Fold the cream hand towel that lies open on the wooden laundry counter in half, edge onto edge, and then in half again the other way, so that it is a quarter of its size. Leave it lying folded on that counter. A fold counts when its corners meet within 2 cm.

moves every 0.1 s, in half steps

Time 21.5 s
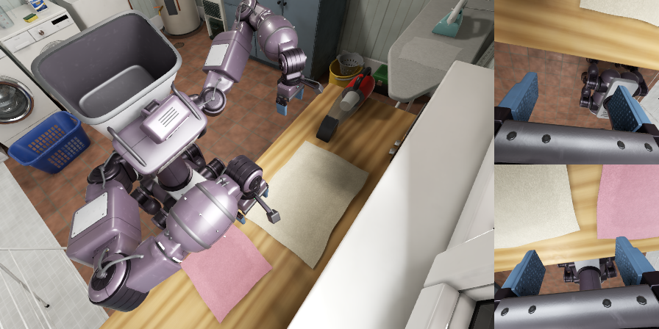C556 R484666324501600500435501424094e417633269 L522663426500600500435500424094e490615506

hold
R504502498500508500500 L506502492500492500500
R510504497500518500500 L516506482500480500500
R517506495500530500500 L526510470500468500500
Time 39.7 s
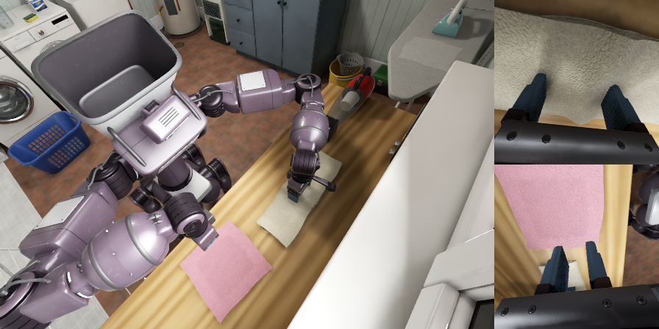C556 R451665300500600500425500567026e376626259 L525702353500600499437500422071e540659439

L496508502502500501490
L499508502500500500490
L499506502499500502490
L499506502500500503490
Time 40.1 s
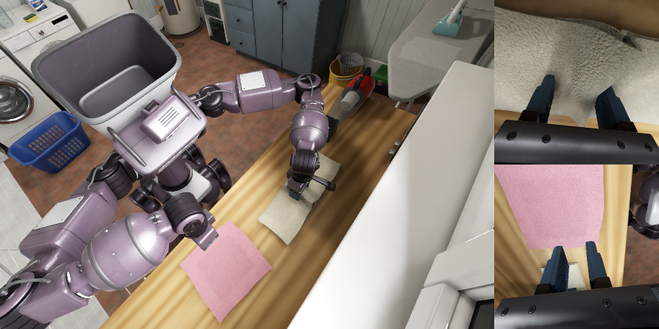C556 R451665300500600500425500567026e376626259 L525702354500600499437499422052e540659440

hold
hold
L498494499
L498484499500500500523
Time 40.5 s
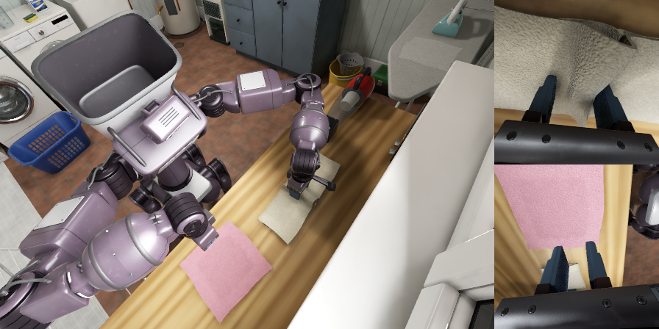C556 R452665300500600500425499567026e376626259 L525701353500600500437499422051e540658440

L500484500
L502488501500500500540
L500494500500500500540
L500498500500500500530
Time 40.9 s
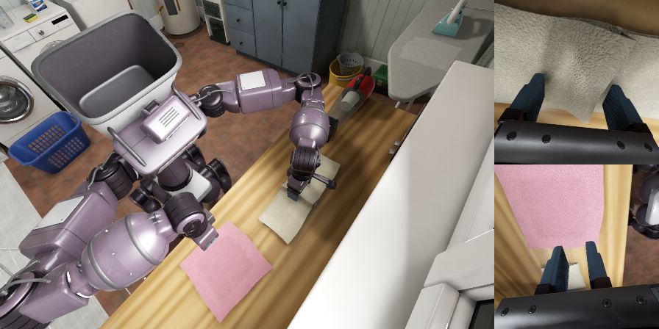C556 R452664300500600500425500567026e375626259 L525698353500600499438500422086e540657440

L500502500
L500504500
hold
hold
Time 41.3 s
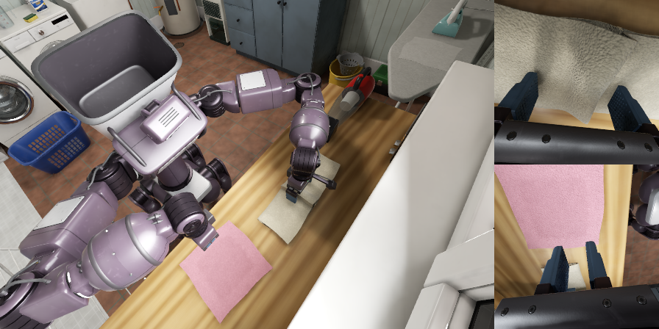C556 R452664300500600500425500567026e375626259 L525699353500600499438499422094e540658440

L500502500
hold
L500504500
L496514502
L495524503502500501500
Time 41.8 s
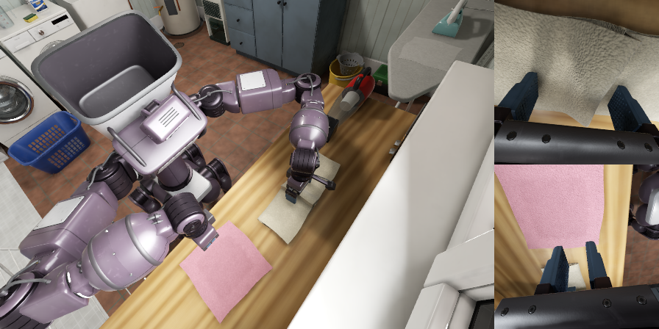C556 R452664300500600500425500567026e375626259 L524701354500600500438500422094e540658440

L496522502
L497514500
hold
L500510500502502501490
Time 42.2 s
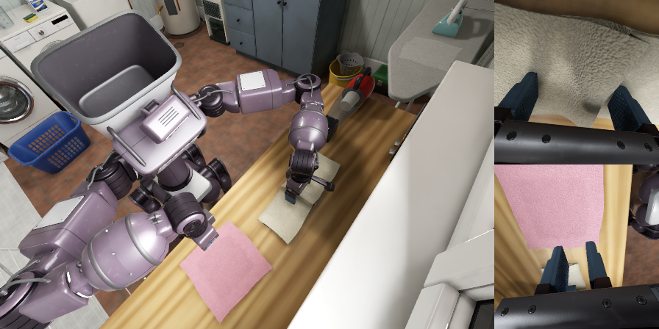C556 R451665300500600500425500567026e375625259 L524702354500600500437500422094e540659440

L500510500502502501490
L500508500500500500490
L501508498
L501508498502500501490
